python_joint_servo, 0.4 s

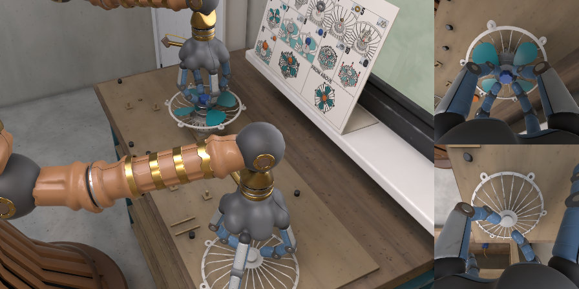R joints 76 5 -55 100 4 -103 25, 519 -436 76, 0 0 -100, 71 -70 0, 39, tips 0 -29 163, 146 0 158, 0 29 163, -143 0 160. L joints 29 37 -77 90 -144 97 139, 631 39 136, 0 0 -100, 2 100 0, 42, tips 0 31 179, 31 0 178, 0 -31 179, -31 0 179. Torso joints 573. Base. Camera 230 -881 819, 33 68 -65, 90 -43 0
right.servo_j([1.320, 0.091, -0.965, 1.748, 0.074, -1.797, 0.442])
right.gripper.move(0.039)
right.move_thumb(0.000, -0.029, 0.163)
right.move_index(0.146, 0.000, 0.158)
right.move_middle(0.000, 0.029, 0.163)
right.move_ring(-0.143, 0.000, 0.160)
left.servo_j([0.511, 0.649, -1.346, 1.564, -2.512, 1.694, 2.423])
left.gripper.move(0.042)
left.move_thumb(0.000, 0.031, 0.179)
left.move_index(0.031, 0.000, 0.178)
left.move_middle(0.000, -0.031, 0.179)
left.move_ring(-0.031, 0.000, 0.179)
torso.move(0.573)
base.move(0.000, 0.000, 0.000)

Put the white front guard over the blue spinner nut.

right.servo_j([1.371, 0.096, -1.028, 1.684, 0.080, -1.731, 0.451])
right.move_index(0.146, 0.000, 0.157)
right.move_ring(-0.147, 0.000, 0.157)
left.servo_j([0.509, 0.649, -1.346, 1.561, -2.512, 1.692, 2.422])
left.gripper.move(0.015)
left.move_thumb(0.000, 0.021, 0.176)
left.move_index(0.021, -0.001, 0.175)
left.move_middle(0.000, -0.019, 0.176)
left.move_ring(-0.019, 0.000, 0.175)
